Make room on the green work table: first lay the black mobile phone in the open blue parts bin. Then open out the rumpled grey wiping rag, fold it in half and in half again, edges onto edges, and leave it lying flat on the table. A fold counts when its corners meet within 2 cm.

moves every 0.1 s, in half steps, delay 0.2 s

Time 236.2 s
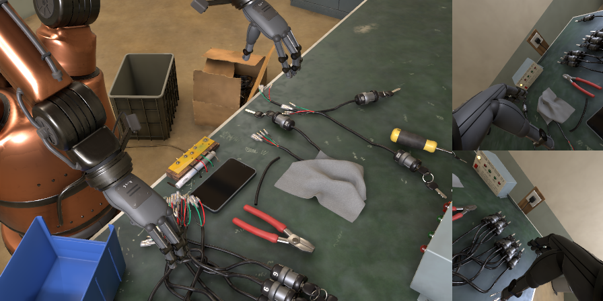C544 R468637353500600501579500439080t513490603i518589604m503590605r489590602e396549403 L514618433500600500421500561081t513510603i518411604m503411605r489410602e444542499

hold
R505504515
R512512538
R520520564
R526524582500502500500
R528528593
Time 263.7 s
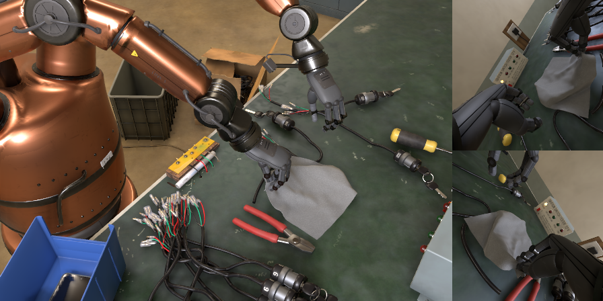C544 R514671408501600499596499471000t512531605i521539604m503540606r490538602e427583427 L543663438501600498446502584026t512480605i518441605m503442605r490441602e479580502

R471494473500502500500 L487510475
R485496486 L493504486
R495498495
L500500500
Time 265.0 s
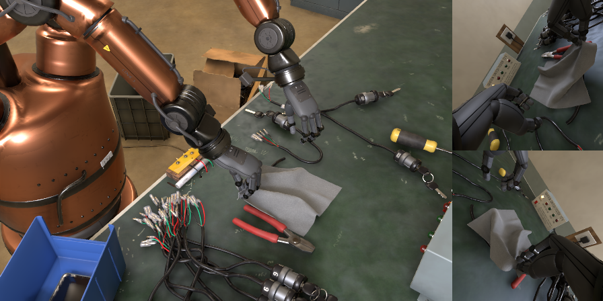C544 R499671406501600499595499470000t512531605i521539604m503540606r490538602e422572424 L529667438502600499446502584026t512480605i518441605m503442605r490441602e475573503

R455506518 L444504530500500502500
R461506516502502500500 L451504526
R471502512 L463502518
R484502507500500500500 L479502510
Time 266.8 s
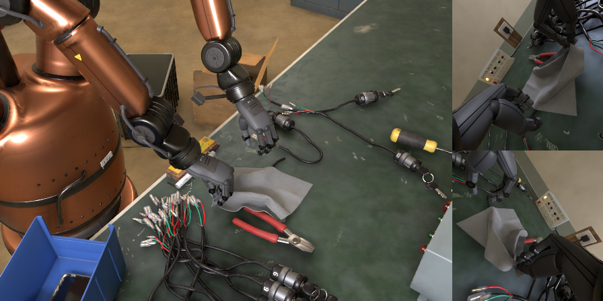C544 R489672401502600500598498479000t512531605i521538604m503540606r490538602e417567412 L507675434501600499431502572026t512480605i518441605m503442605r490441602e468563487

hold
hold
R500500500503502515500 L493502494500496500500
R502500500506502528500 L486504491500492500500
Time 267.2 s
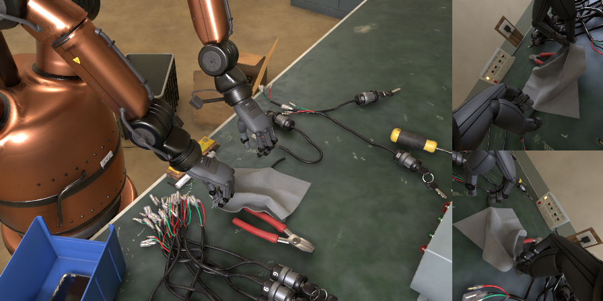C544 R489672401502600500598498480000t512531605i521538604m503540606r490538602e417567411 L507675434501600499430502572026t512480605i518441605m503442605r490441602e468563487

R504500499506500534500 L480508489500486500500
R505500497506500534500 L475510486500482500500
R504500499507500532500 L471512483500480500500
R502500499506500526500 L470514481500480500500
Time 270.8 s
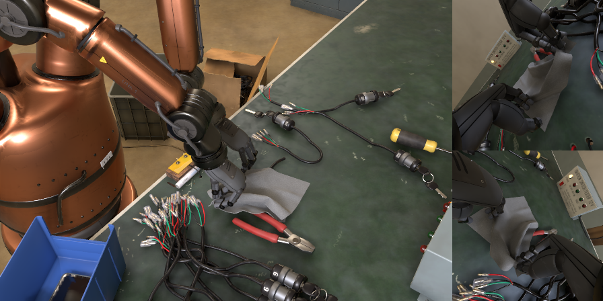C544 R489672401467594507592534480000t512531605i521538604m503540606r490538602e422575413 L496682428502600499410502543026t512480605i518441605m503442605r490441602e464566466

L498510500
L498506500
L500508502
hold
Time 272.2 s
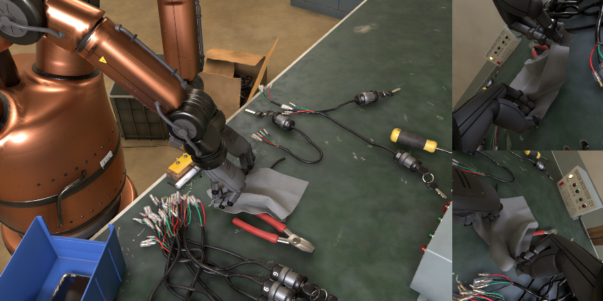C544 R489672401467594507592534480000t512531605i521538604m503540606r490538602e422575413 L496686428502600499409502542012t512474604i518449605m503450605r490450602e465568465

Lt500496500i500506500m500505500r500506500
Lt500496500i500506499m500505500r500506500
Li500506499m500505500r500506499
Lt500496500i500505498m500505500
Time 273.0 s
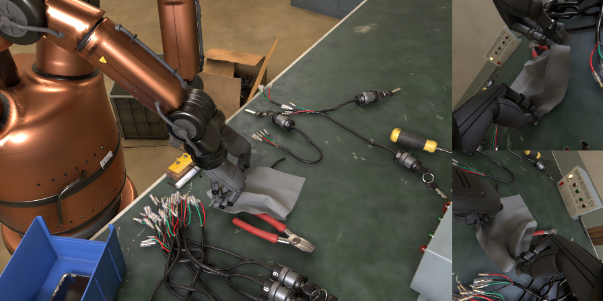C544 R489672401467594507592534480000t512531605i521538604m503540606r490538602e422575413 L496686428502600499409502542000t512470605i518457605m503459605r489462602e465568465

hold
hold
Li495508496
hold
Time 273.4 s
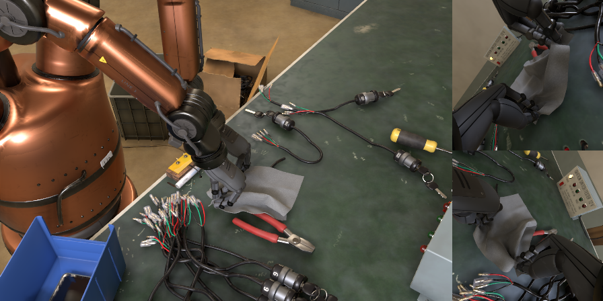C544 R489672401467594507592534480000t512531605i521538604m503540606r490538602e422575413 L496686428502600499409502542000t512468604i522461605m504458605r489462602e465568465

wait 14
R500492500502500499500 L501496502500506502500
R500482502507500497500 L504486507501514502500
R497470503509502496500 L506472510501522502500
R495462503511502496500 L507458514501528504500
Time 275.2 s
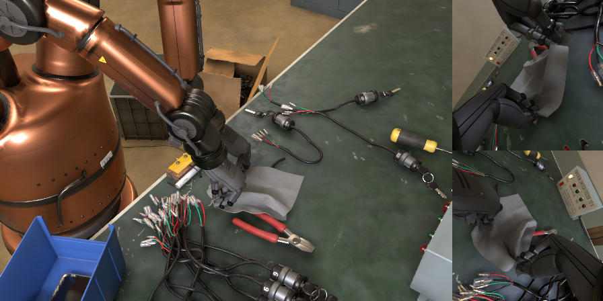C544 R489671401467594508592534481000t512531605i521538604m503540606r490538602e421573411 L496685428501600499411501545000t512468604i521460605m504458605r489462602e465567467

R494454509513502495500 L508446518503532505500
R491448512512502494500 L511438523503532505500
R487442520508504494500 L508432527504528507500
R485440527501504494500 L507426530506524512500
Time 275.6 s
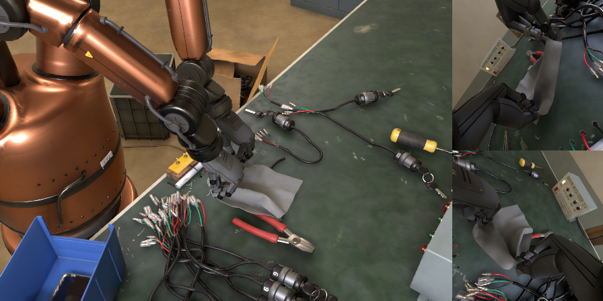C544 R488663402471594516593532482000t512531605i521538604m503540606r490538602e416567407 L498676432499600501422498563000t512468604i521460605m504458605r489462602e463559479

R483442531499504496500 L506424534506520512500
R482444533497504497500 L506426534504514509500
R480446532497504497500 L504426534504512509500
R480446532497504497500 L504426534506512510500
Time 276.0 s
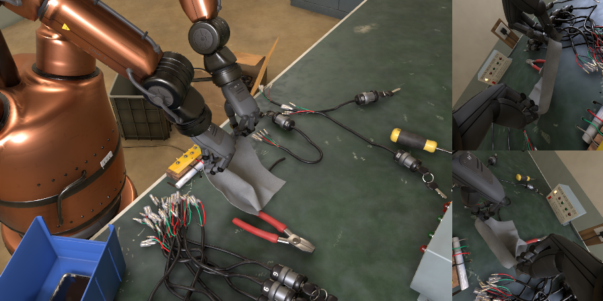C544 R485650408475595518594529480000t512531605i521538604m503540606r490538602e409557412 L499660438492600506434491575000t512468604i521460605m504458605r489462602e456550491

R480446532497504497500 L504426534506512510500
R483446531497504497500 L504428534504512509500
R483448531497504497500 L504430534504512509500
R481452528497504497500 L504434534504510509500
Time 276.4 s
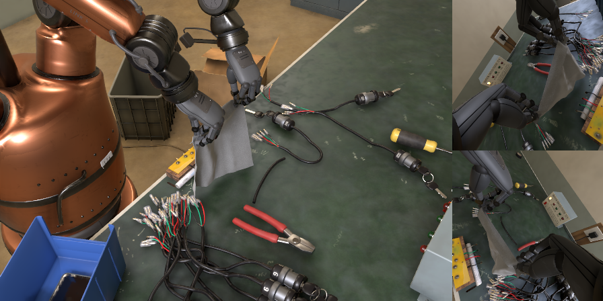C544 R480639416478596517594526476000t512532605i521538604m503540606r490538602e401549419 L500644446486599510442484580000t512468604i521459605m504458605r489462602e448544500

R485460521497502497500i495492496 L506446528504508507500
R489470514 L505460522503506505500
R493484504 L504478511501504502500
L505492505
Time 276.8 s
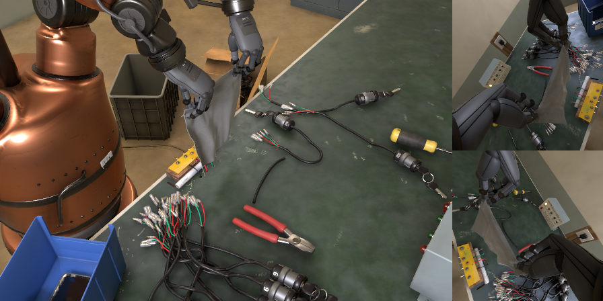C544 R477629422481597515594523474000t513532605i522539605m503540606r490538602e395544424 L500631452481597514449478583000t512467604i522458605m504458605r489462602e443542504

R497502495
hold
hold
L503502503
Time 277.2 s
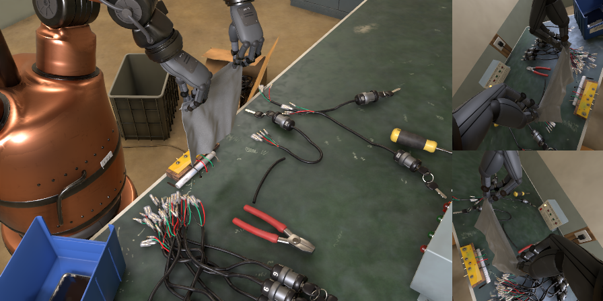C544 R477628423481597515594523474000t512532605i521540605m503540606r490538602e394543424 L500629453480597514450478584000t513467604i522457606m504458606r489462602e443541505

hold
hold
hold
hold
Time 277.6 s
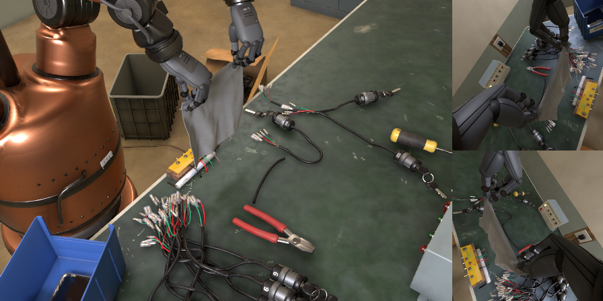C544 R477628423481597515594523474000t512532605i521540605m503540606r490538602e394543424 L500629453480597514450478584000t513467604i522457606m504458606r489462602e443541505

hold
hold
hold
hold
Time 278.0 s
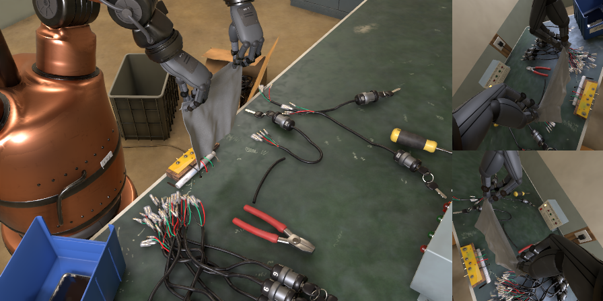C544 R477628423481597515594523474000t513532605i521540605m503540606r490538602e394543424 L500629453480597514450478584000t513467604i522457606m504458606r489462602e443541505

hold
hold
hold
hold
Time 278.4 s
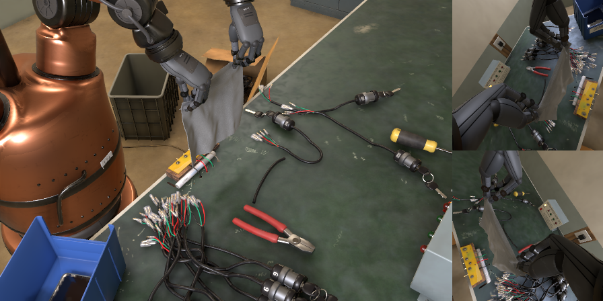C544 R477628423481597515594523474000t513532605i521540605m503540606r490538602e394543424 L500629453480597514450478584000t513467604i522457606m504458606r489462602e443541505

hold
hold
hold
hold
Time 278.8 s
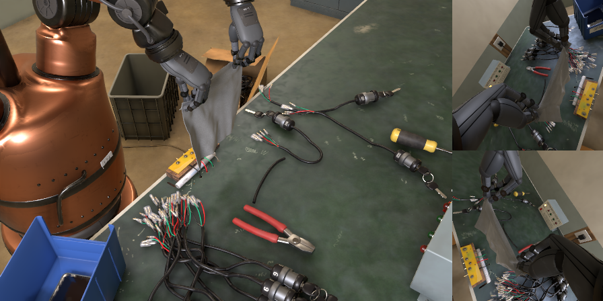C544 R477628423481597515594523474000t513532605i521540605m503540606r490538602e394543424 L500629453480597514450478584000t513467604i522457606m504458606r489462602e443541505

hold
hold
hold
hold
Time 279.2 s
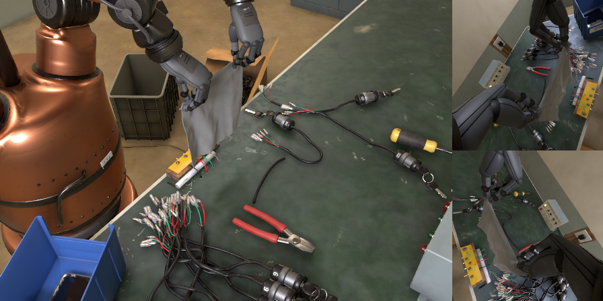C544 R477628423481597515594523474000t513532605i521540605m503540606r490538602e394543424 L500629453480597514450478584000t513467604i522457606m504458606r489462602e443541505

hold
hold
hold
hold
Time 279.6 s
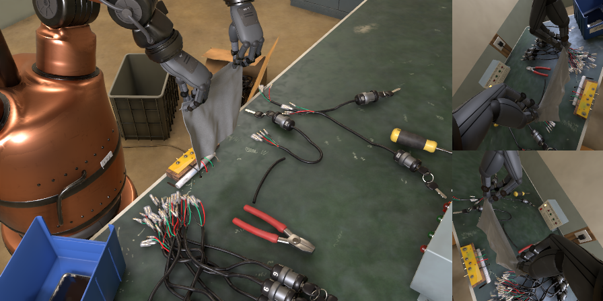C544 R477628423481597515594523474000t513532605i521540605m503540606r490538602e394543424 L500629453480597514450478584000t513467604i522457606m504458606r489462602e443541505

hold
R486508491506500510500 L490508498508500508500
R474514488512502517500 L475516492516500518500
R467520484517502523500 L466520486519500523500
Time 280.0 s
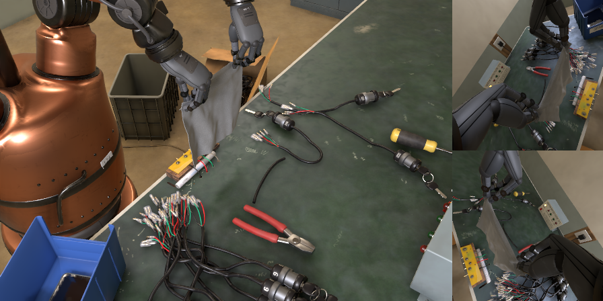C544 R477628423480597516594524474000t513532605i521540605m503540606r490538602e394544423 L500629453480597515450477584000t513467604i522457606m504458606r489462602e443542504

R463524483518500527500 L462522485521500525500
R462526485520498529500 L464524486523500526500
R466528486520500527500 L469526485523500526500
R475534482519500523500e524524475 L478534480518500521500
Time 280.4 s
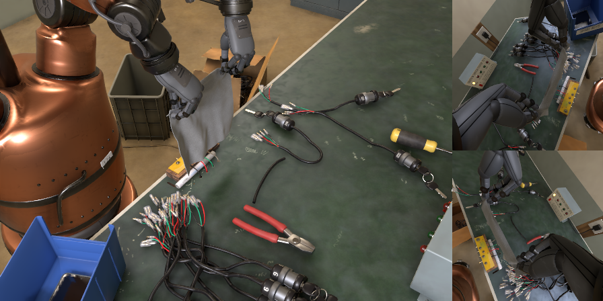C544 R469632421464589527588542477000t513532605i521539605m503540606r490538602e397546416 L491633450463589528457457579000t513467604i522458605m504458606r489462602e448544497

R487542478512500517500e529528480 L488542479511500513500
R510552476501500504500 L511552478501500502500
R529560474494500490500 L531558474492500490500
R541558475488500483500 L543556475486500482500
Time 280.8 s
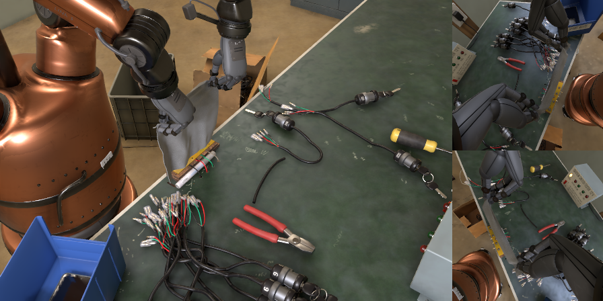C544 R465640417452580537580557482000t512532605i521539605m503540606r490538602e403551412 L487640446452579538463443574000t513467604i521458605m504458606r489462602e454549489

R542550477484500480500 L544550479484500480500
R541540481481498477500 L545542484481500475500
R541534483478498472500 L542538485478500472500
R541532483478500470500 L542534485476500470500
